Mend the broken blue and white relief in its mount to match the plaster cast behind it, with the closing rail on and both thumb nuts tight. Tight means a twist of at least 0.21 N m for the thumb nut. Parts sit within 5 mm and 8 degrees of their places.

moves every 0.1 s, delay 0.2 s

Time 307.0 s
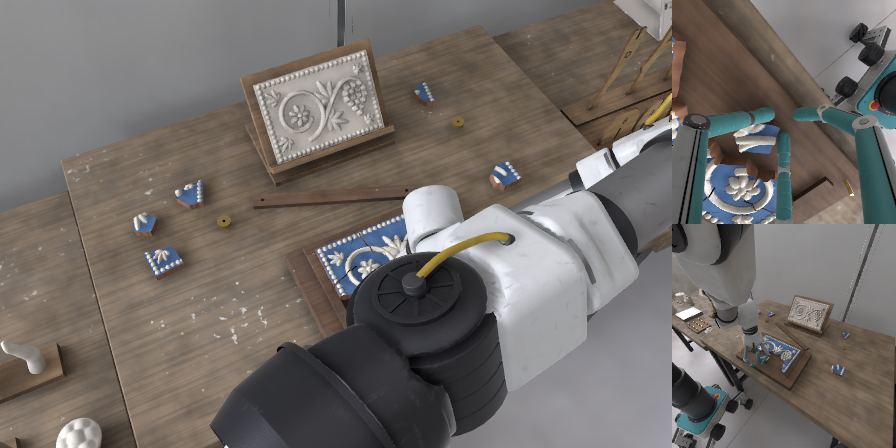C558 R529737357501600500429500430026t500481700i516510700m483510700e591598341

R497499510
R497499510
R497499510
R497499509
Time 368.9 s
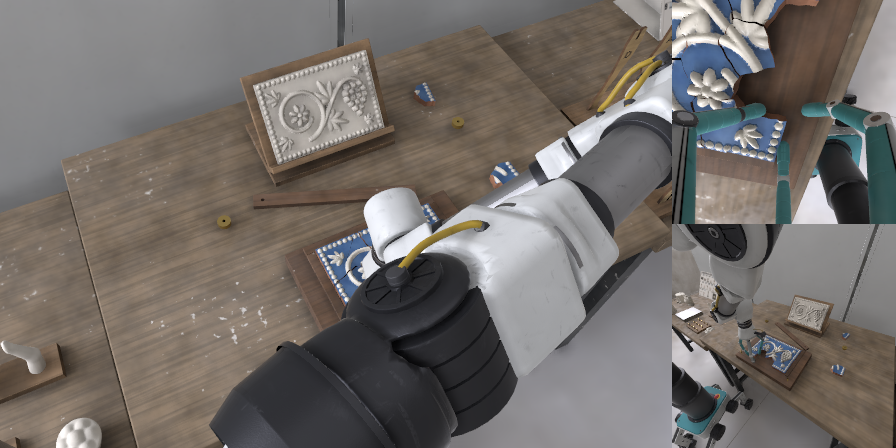C558 R516737356500600500519500402047t500470699i526515699m474515699e583601351

hold
R501498498
R502498498t500501501
R503495498
R504491498t500500501
R503484498t500499499
R503479498t500498499i502501500m498501500
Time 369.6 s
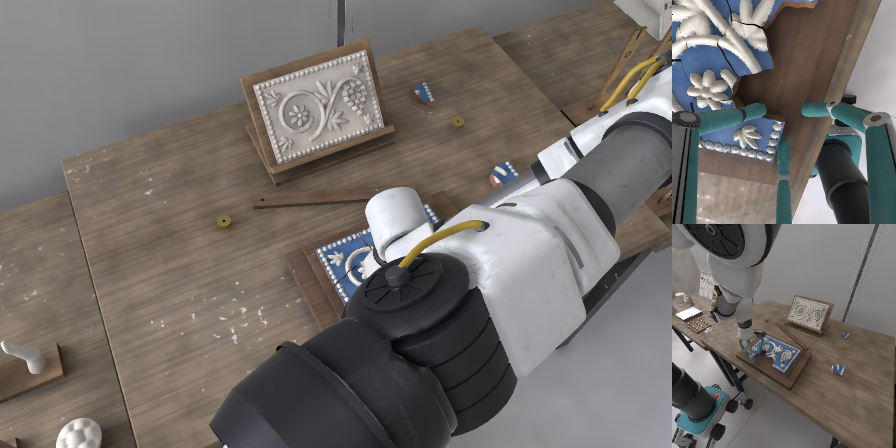C558 R517736356500600500519500402047t500470700i526515699m474515699e583601351

R501474498t500492499i507504500m493504500
R501473498t500497500i503502500m497502500e512489484
R499477499t500494500i506503500m495503500
R500483498t500491500i508505500m492505500
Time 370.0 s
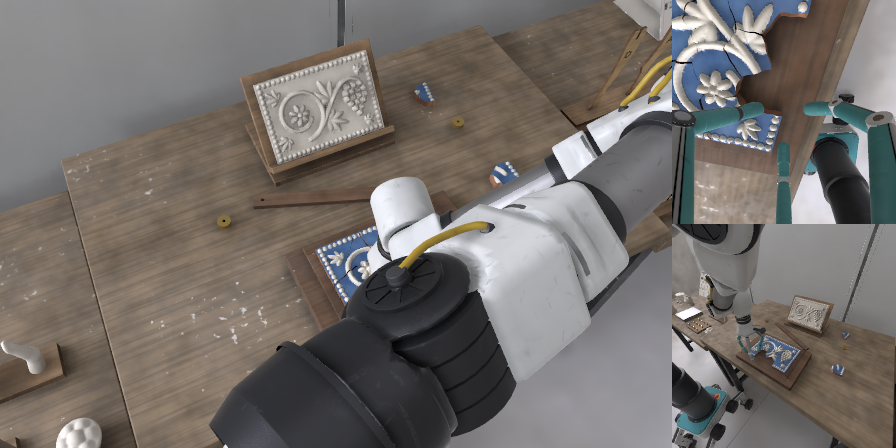C558 R517729355500600500518500402056t500465699i530517699m470517699e586597347

R500490498t500489500i510506500m491506500
hold
hold
hold
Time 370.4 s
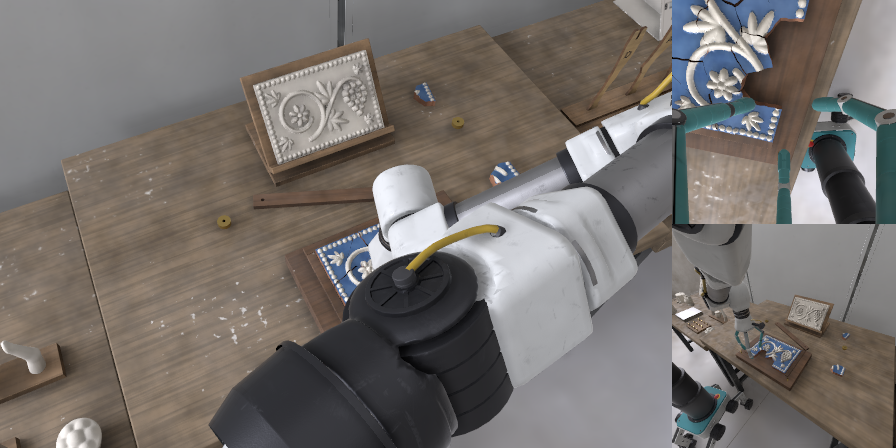C558 R518723355500600500518500402076t500455699i539522699m462522699e589595344

hold
B500498500
B499493500
B498486500
B496478500
R502501501500500500500 B495470500
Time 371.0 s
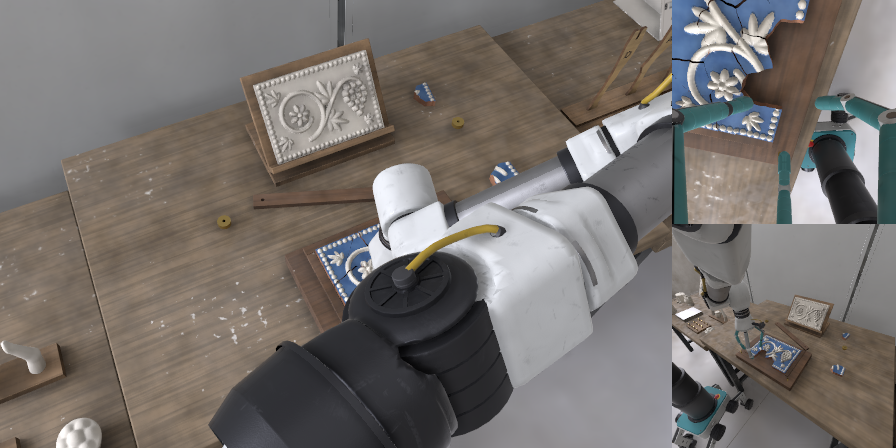C558 R518723356501600500519500402079t500454699i540523699m461523699e590594344

B494463500
B493457500
B492451501
B491446501
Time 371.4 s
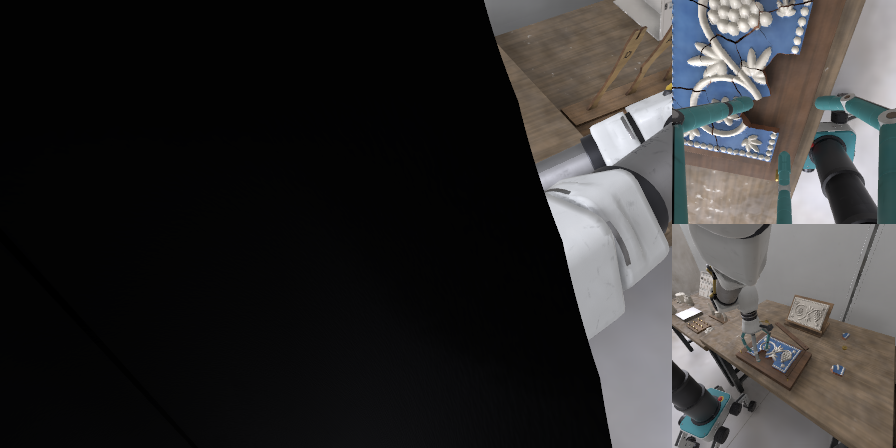C558 R527723362501600500519500402079t500454699i540523699m461523699e599594350

B490442500
B489439500
B489437500
B489435501
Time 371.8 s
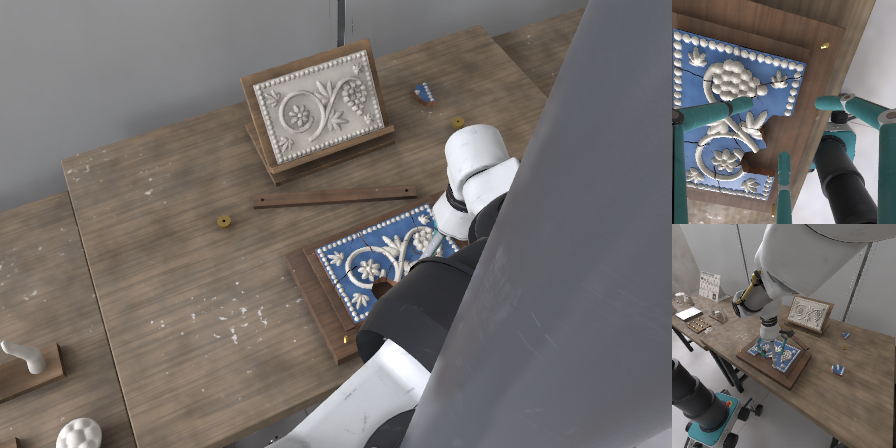C558 R546724375501600500519500402079t500454699i540523699m461523699e617594363

B489434501
B489434500
B489436500
B490438500
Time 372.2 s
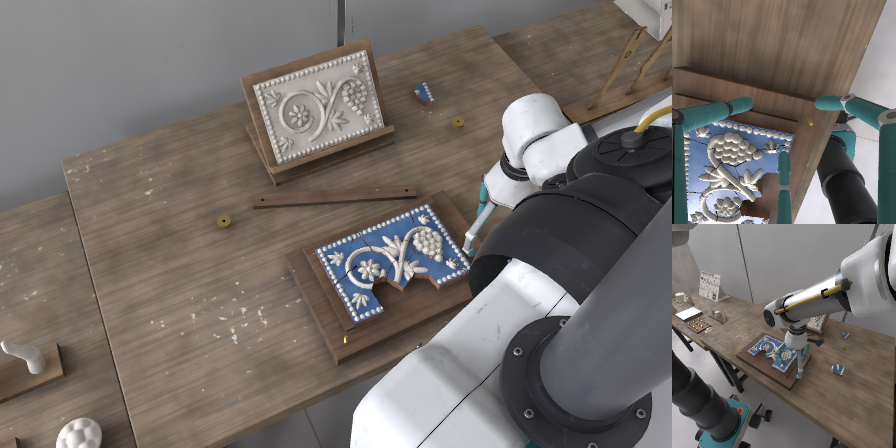C558 R568723390501600500519500402079t500454699i540523699m461523699e639595378

B490442500
B491446500
B491451501
B493456501
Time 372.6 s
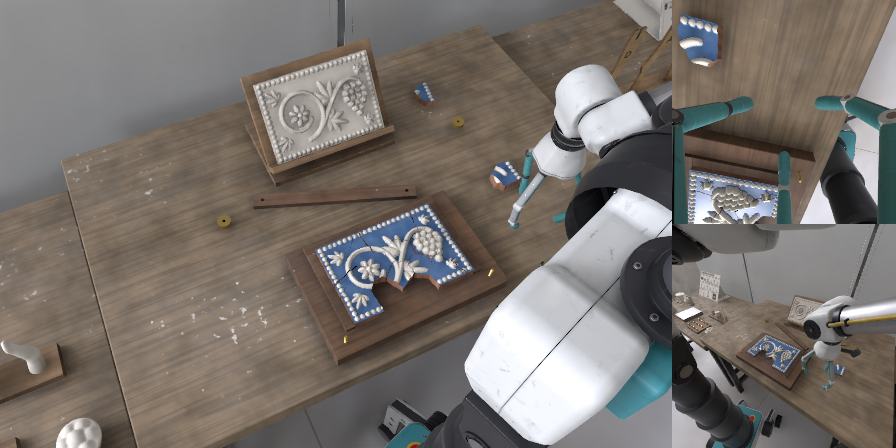C558 R590724404500600500519500402079t500454699i540523699m461523699e661595393

B494462500
B495469500
B496477500
B497485500
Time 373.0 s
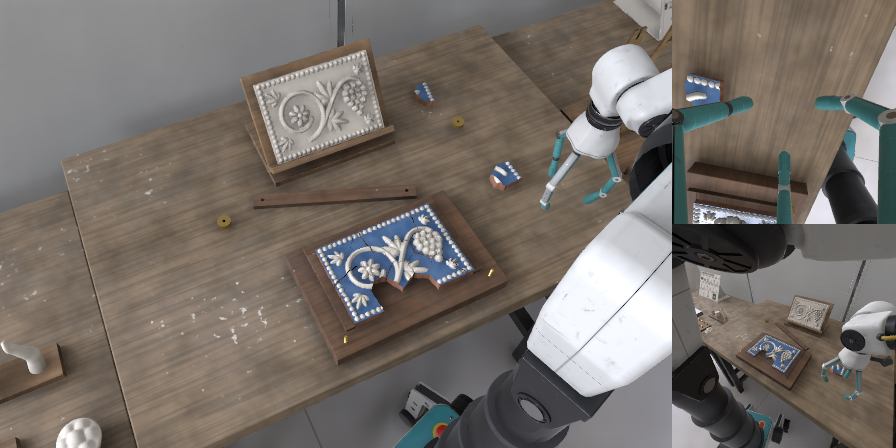C558 R605724415500600500519500402079t500454699i540523699m461523699e676595404

B499492500
hold
hold
hold
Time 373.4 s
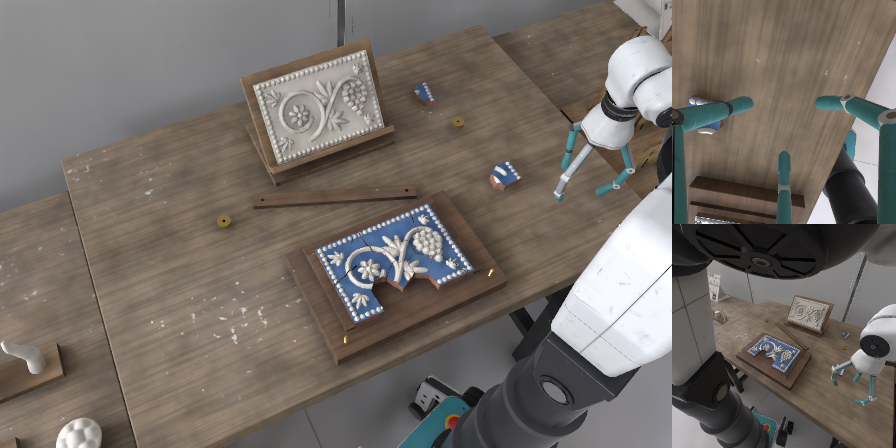C558 R611723419500600500519500402079t500454699i540523699m461523699e682595408

hold
hold
R500500501500499500500
R498500502500497500500t500499500m498500500
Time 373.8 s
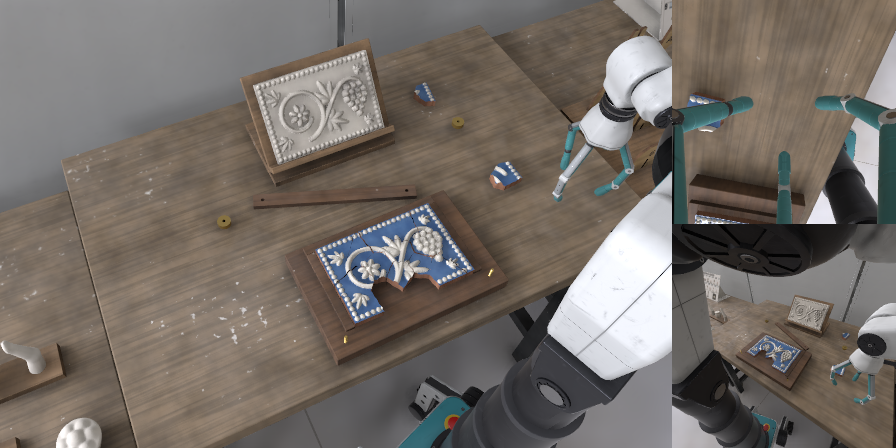C558 R610723419501600500519500402079t500454699i540523699m461523699e682595408

R493500505500492500500
R489500508500486500500t500498500i502501500m498501500
R485500512500481500500
R482500514500479500500t500498500i502501500m498501500
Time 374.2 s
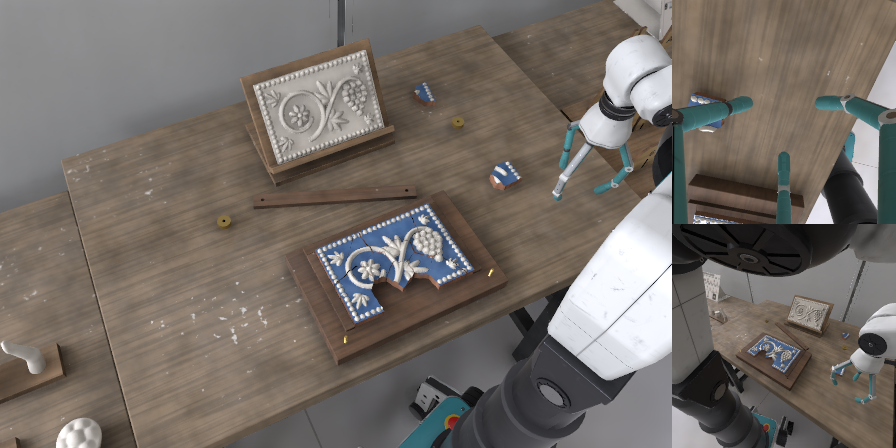C558 R610723420501600500522500403080t500453699i540523699m459523699e682595409

R481501514500478500500
R481501515500478500500t500498500i502501500m498501500
R482501514500477500500
R483501514501477500500t500498500i502501500m498501500
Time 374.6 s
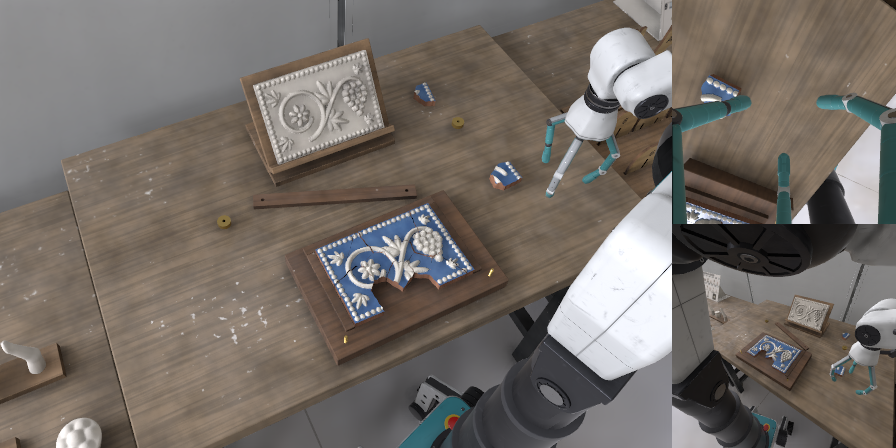C558 R605724424501600500545500411085t500451699i542524699m458524699e678598413

R483501514501477500500
R482502514500478500500
R481504514500478500500
R480507514500478500500
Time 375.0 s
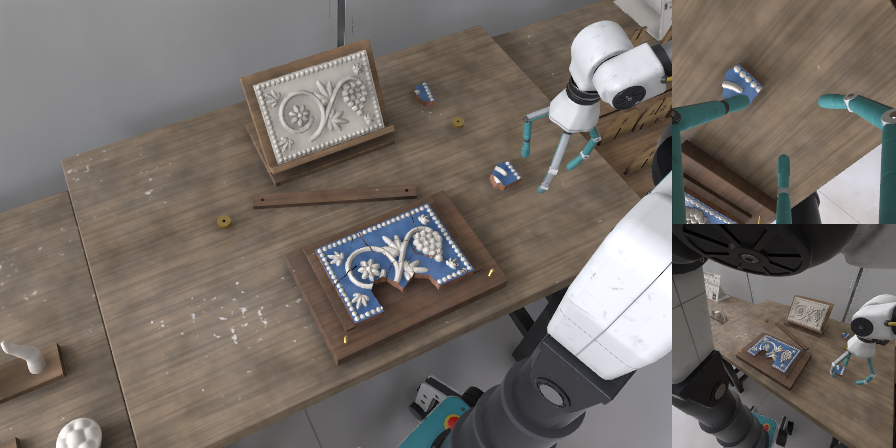C558 R598725430501600500567500426089t500449699i544525699m456525699e674602418

R481509514501477500500
R482510514501478500500
R483510513500479501500
R485509512500481500500
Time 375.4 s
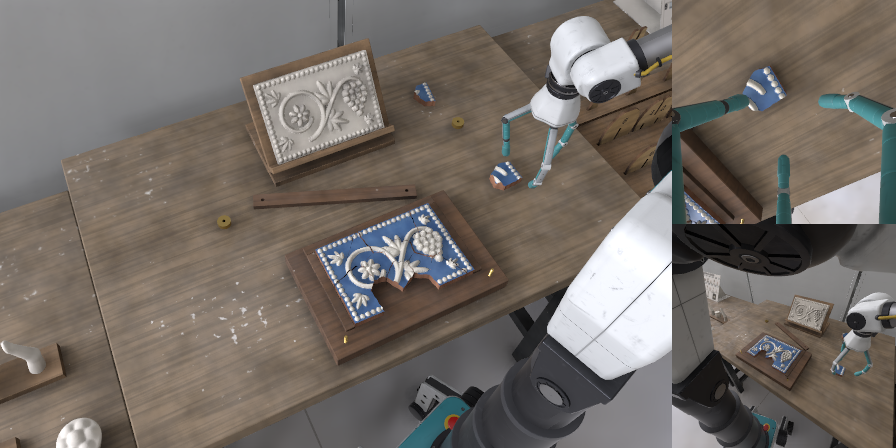C558 R592727435501600500585500447089t500449699i544525699m456525699e668606422

R490506509500486500500
R494503504501491500500
R498501501
hold
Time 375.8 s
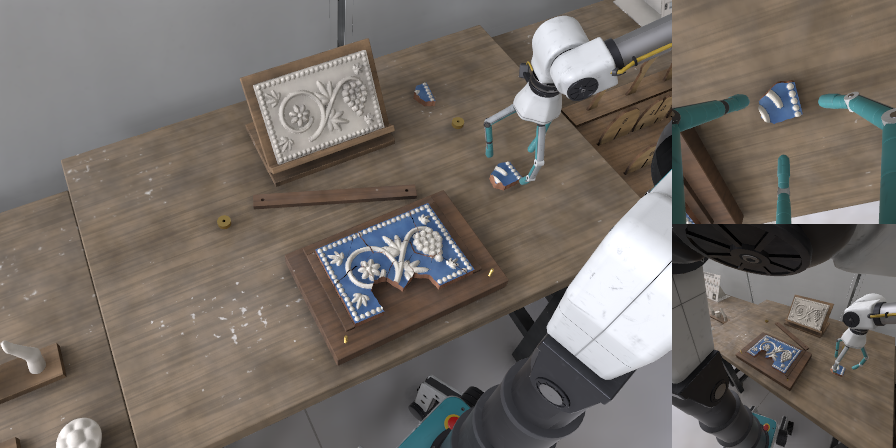C558 R586731440500600500595500468089t500449699i544525699m456525699e663610426

R499499498500500500500
hold
hold
R500500499t500501500i499500500m501500500
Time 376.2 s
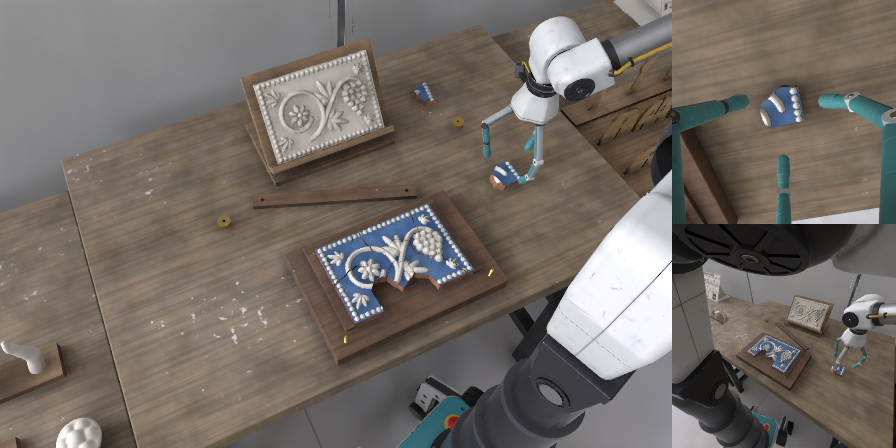C558 R586731441500600501596500471089t500449699i544525699m456525699e662610427

R500503499t500503500i497499500m503499500
R500509500i497498500m503498500
R500514500500501500500t500507500i491494500m509495500
R500518500t500504500i497498500m503498500
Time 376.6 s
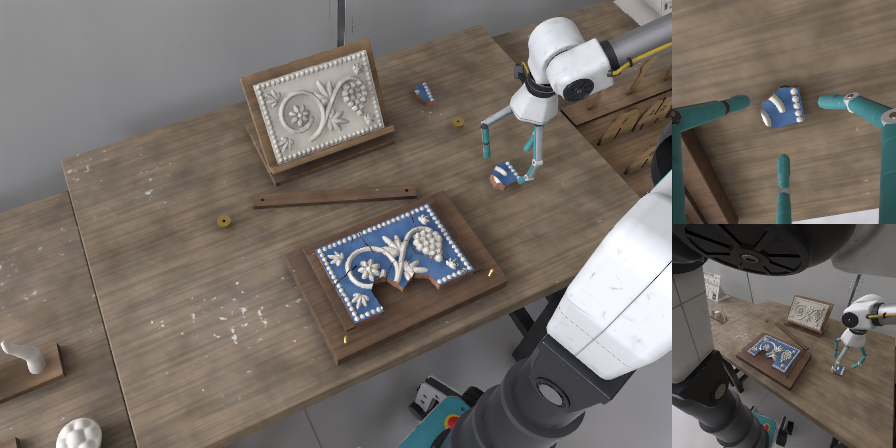C558 R586732441500600500596500471086t500451699i543525699m457525699e662610427

R499520500t500506500i493496500m507496500
R499520500t500499500i502501500m499501500e491506505
R500519499t500499500
R500514499i503502500
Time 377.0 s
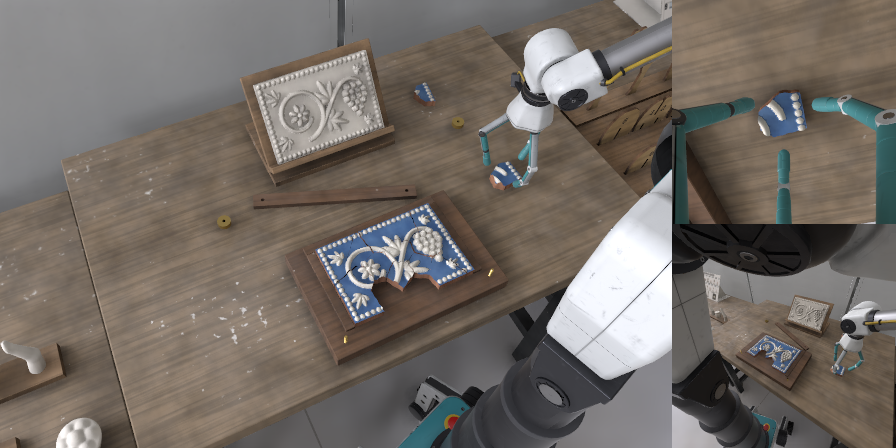C558 R586739441500600500595500470071t500457699i536521699m464521699e660613428

R500509498
hold
hold
hold
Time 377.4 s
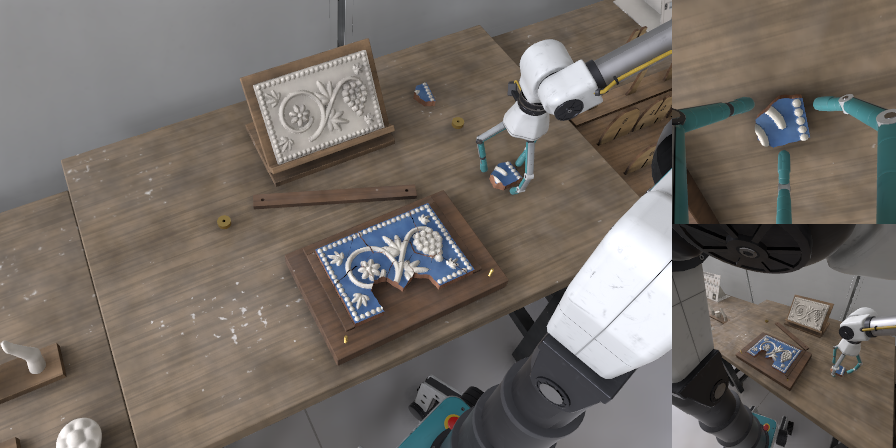C558 R586744441500600500595500470076t500455699i539522699m462522699e657615429

Rt500503500i498499500m502499500
Rt500505500i496498500m504497500
hold
Rt500505500i496498500m504498500
Rt500505500i496497500m504498500
Rt500505500i496497500m504498500
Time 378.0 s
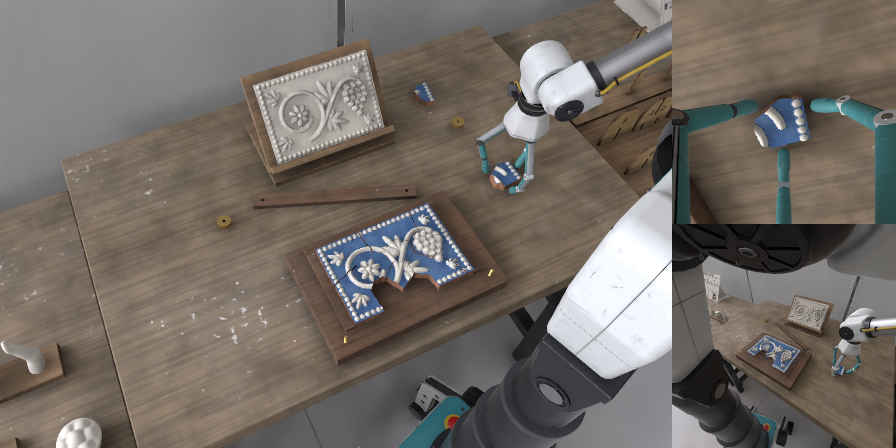C558 R586744441500600500595500470068t500460699i535520699m465520699e657615429

Rt500505500i496498500m504498500
Rt500505500i496498500m504498500
Rt500505500i496498500m504498500
Rt500499500i496498500m504498500
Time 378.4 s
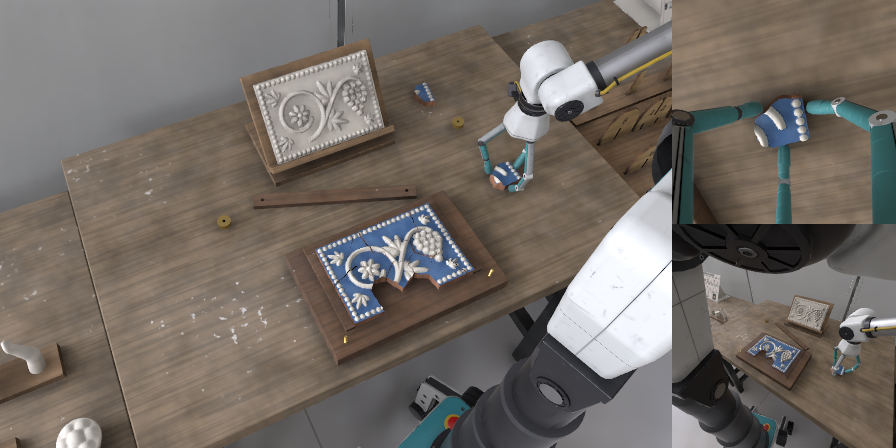C558 R586744441500600500595500470056t500467699i531518699m470518699e657615429

Rt500499500i496498500m499500500
Rt500506499i493496499m506496499
Rt500514497i486492496m514491496
Rt500519495i480488493m522487493
Rm521487494
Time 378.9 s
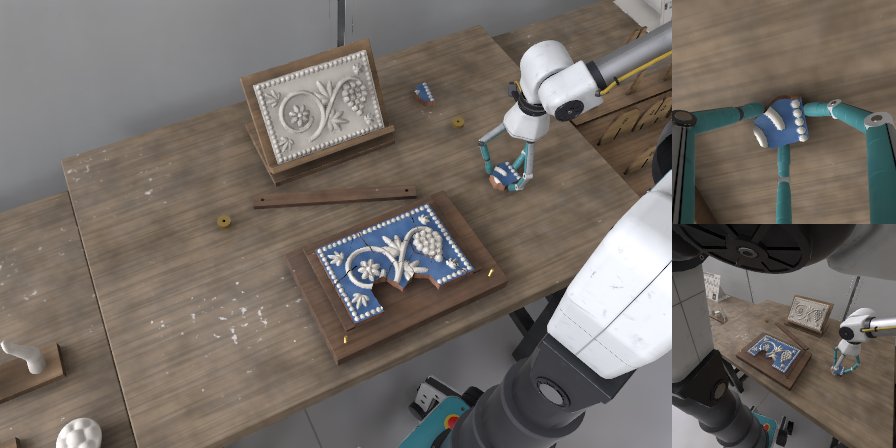C558 R586744441500600500595500470051t500468699i527516700m472516699e657615429

Rt500516496i481488494
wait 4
R499498498
hold
hold
R500494498
